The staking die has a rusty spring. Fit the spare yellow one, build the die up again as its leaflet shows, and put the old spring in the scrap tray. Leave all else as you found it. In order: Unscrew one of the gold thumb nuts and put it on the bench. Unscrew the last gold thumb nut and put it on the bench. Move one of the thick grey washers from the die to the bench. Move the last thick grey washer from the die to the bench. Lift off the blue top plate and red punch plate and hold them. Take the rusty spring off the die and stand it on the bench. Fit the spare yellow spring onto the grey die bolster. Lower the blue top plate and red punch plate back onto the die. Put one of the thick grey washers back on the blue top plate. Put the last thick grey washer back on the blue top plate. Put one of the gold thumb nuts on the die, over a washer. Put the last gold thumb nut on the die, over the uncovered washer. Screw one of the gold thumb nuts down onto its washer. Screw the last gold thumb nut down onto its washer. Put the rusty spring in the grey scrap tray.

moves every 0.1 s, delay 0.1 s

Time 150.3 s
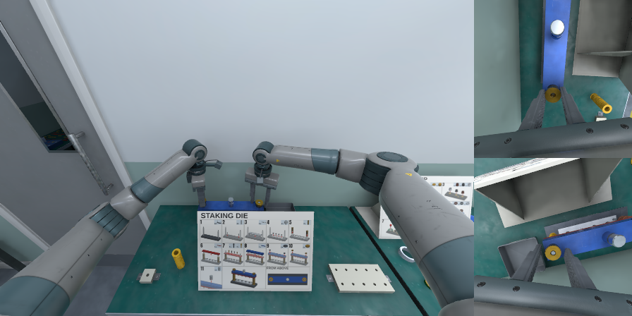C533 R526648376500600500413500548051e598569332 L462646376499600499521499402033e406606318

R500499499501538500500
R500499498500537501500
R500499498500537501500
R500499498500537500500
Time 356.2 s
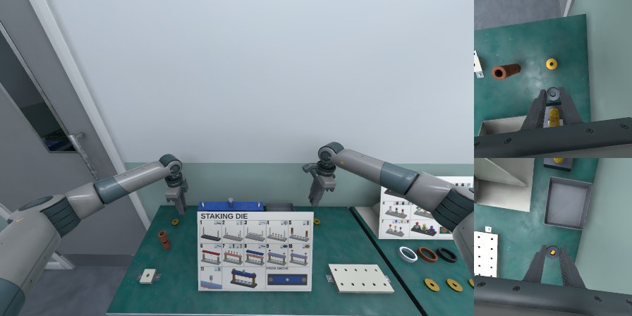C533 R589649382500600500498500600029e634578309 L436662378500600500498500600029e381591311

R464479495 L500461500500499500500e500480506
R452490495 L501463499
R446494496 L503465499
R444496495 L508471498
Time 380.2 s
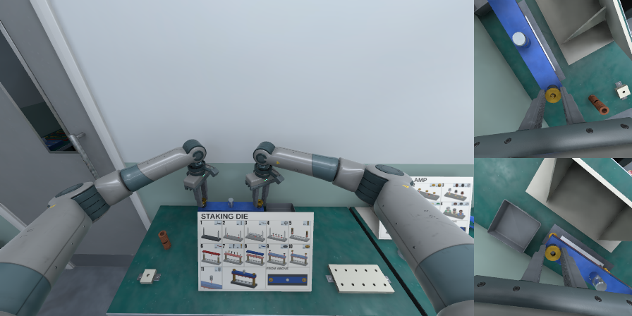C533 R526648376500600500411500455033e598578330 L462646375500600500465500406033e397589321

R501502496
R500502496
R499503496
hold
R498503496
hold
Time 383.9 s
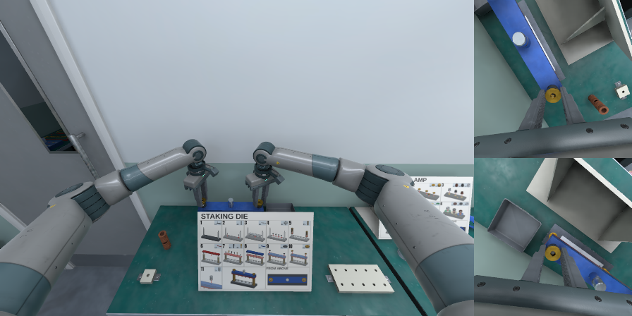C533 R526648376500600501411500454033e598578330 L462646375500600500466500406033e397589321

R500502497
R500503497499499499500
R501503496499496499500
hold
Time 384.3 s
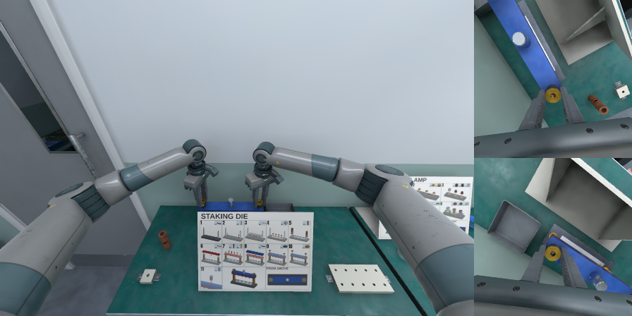C533 R526648376500600501410501456033e598579330 L462646375500600500466500406033e397589321

R500502497500500500500
R499503498500504500506
R499503497
R500503497499500500500
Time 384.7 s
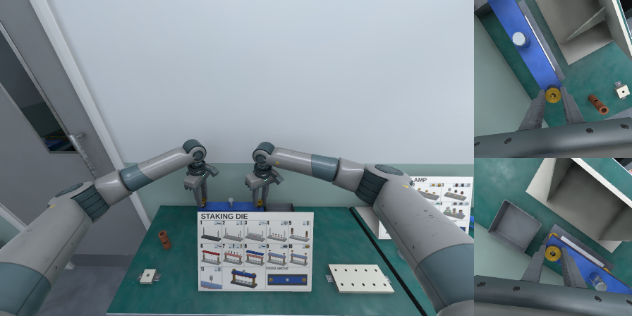C533 R526648376501600501410501457033e598578330 L462646375500600500466500406033e397589321

R500502498499497500500
R499503499
R499502499500499500500
R500502498500502500500
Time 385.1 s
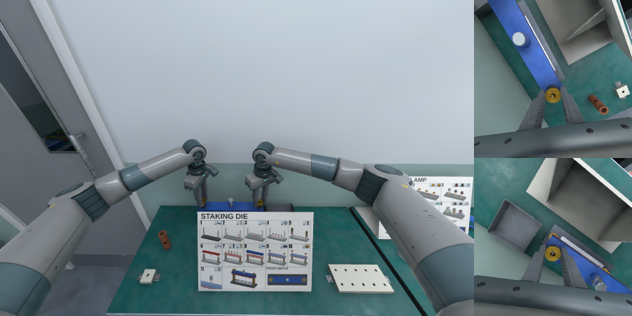C533 R526648376501600500411501454033e598578331 L462646375500600500466500406033e397589321

R501502497
hold
R501503497
hold
R500503498
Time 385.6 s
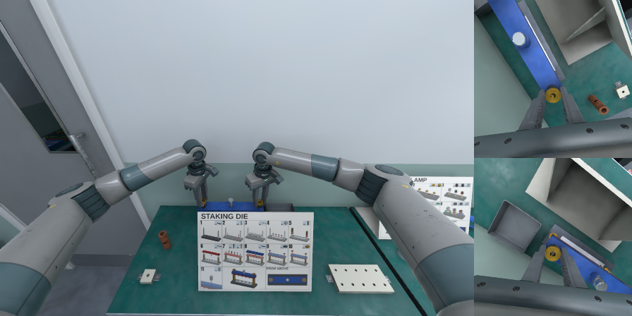C533 R526648376501600501410501456033e598578330 L462646375500600500465500406033e397589321

R501503498500501500506
R502503498500499500500
R501502498500497500500
R502503498499496500500
R502503498499499500500
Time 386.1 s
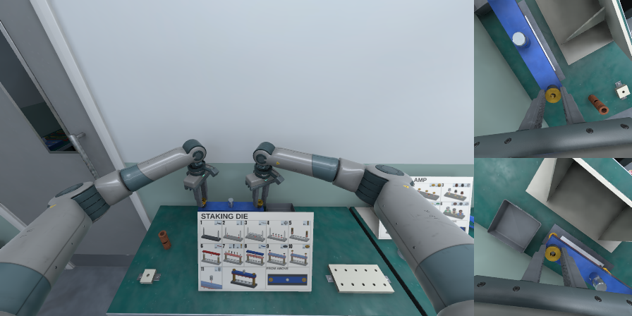C533 R526648376500600501411500454033e598579330 L462646375500600500465500406033e397589321

R502503497500502500500
R501502497500504499500
R502503497500502499500
R501503497499498499500
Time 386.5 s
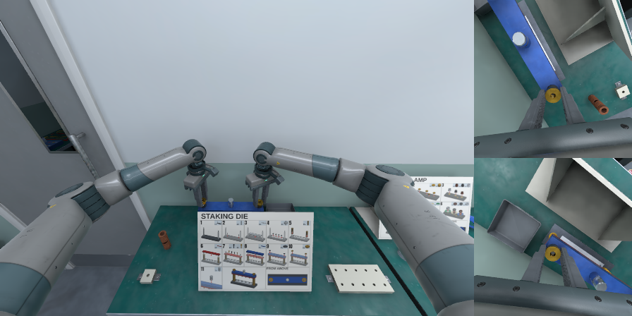C533 R526648376500600501410500456033e599579330 L462646375500600500465500406033e397589321

hold
R500503496
R500503497499501500500
R499503498499503500500
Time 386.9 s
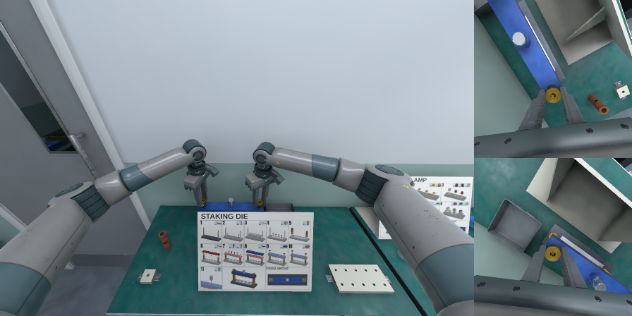C533 R526648376500600501411501454033e598578330 L462646375500600500466500406033e397589321

hold
R499502498500499500500
R499502499500497500500
R499503499
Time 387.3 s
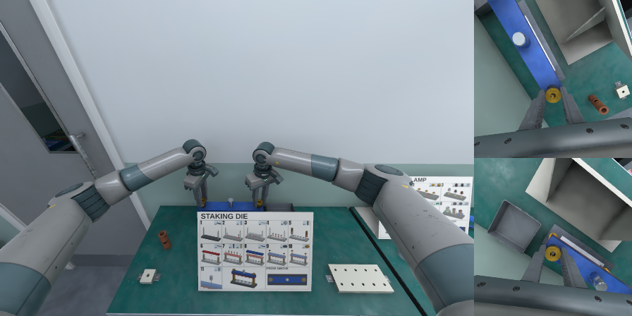C533 R526649376500600501411501455033e598579331 L462646375500600500466500406033e397589321

R499503500500500500500
R499502500500503500500
R500502501
R500502501500500500500
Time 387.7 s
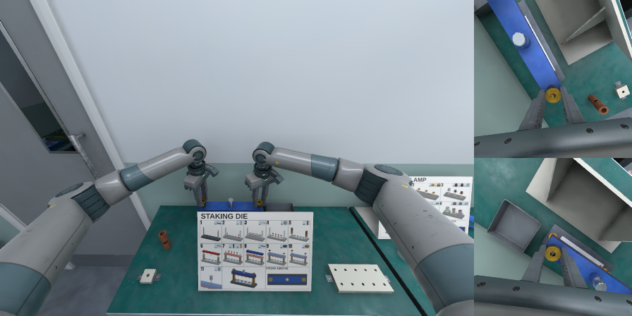C533 R526649376500600500410500455033e598579331 L462646376500600500466500406033e397589322

R501503500500497500500
hold
R501502501500500500500
R501502500500503500500
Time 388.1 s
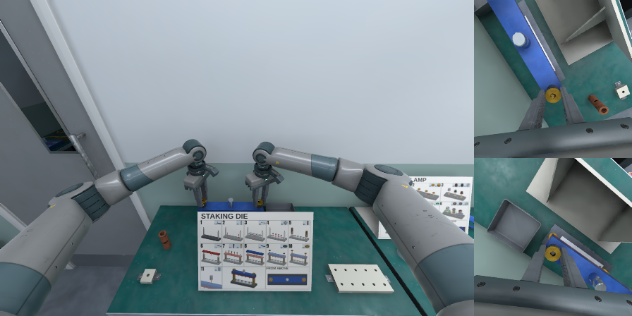C533 R526649376500600500411500454033e598579331 L462646376500600500465500406033e397589322

R502502499
R502502499501501500500
R501502499501498500500
R501503498500497500500
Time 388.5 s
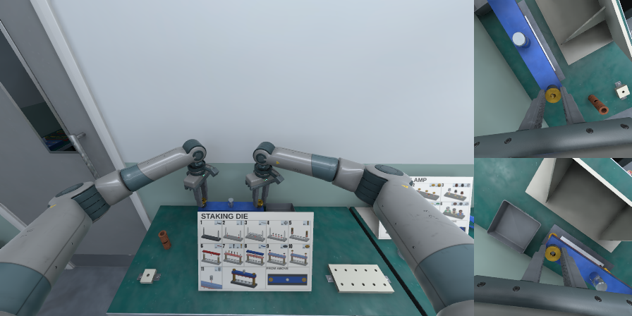C533 R526649376500600500411500455033e598579331 L462646376500600500465500406033e397589321

R501503498500499500500
R501502497500502499500
R500502497500503499500
R500503497
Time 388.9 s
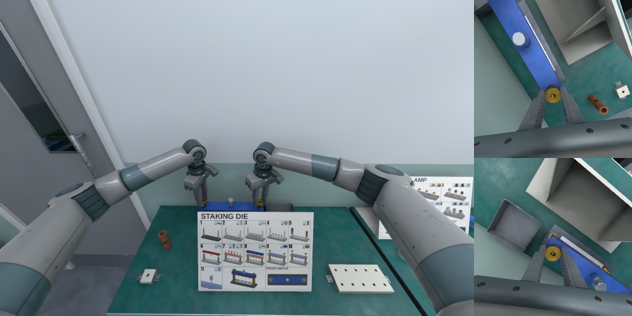C533 R526649376500600500410500455033e598579330 L462646375500600500466500406033e397589321

R499503497500499500500
R499503496500496500500
R498502497500497500500
R498503497499501500500
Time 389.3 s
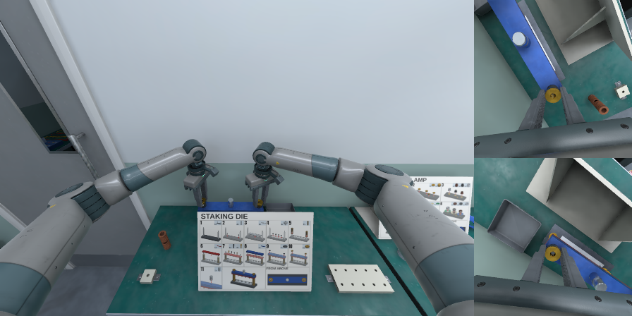C533 R526649376500600501411501454033e598579330 L462646375500600500466500406033e397589321

R497503498499503500500
hold
R497502498500499500500
R497502499500497500500
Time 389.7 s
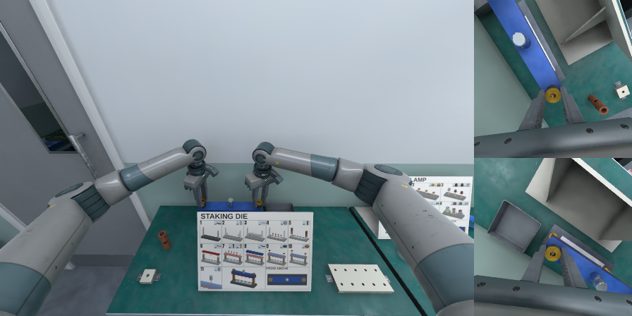C533 R526649376501600501410501456033e597579331 L462646375500600500466500406033e397589321

hold
R497503500500500500500
R497502499500503500500
hold
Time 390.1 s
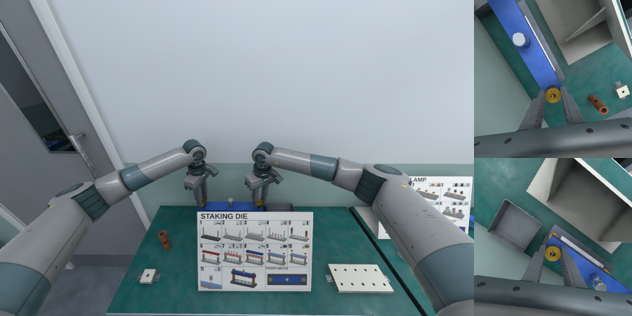C533 R525649376501600500411501455033e597578331 L462646376500600500466500406033e397589321

R498502500500500501500
R497502499500497501500
hold
R497502500500499500500
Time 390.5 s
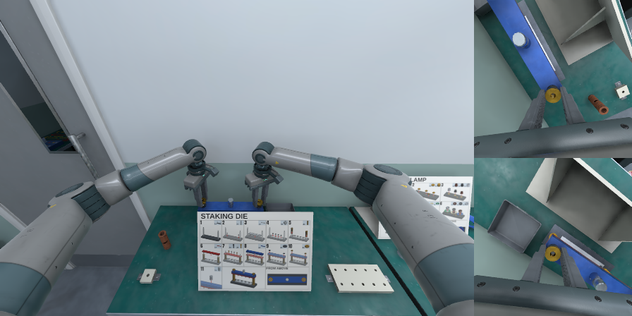C533 R526649376501600500411501454033e597578331 L462646376500600500465500406033e397589322

R497502500500502500500
R497502499500503501500
R497502499501501501500
R497502499500498501500
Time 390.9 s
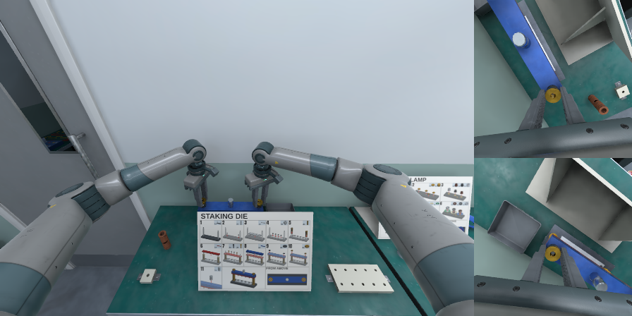C533 R526649376501600500410501456033e597578331 L462646376500600500466500406033e397589322

R497502500500496501500
R497502499500498500500
R496502499500502500500
R497502499500504501500
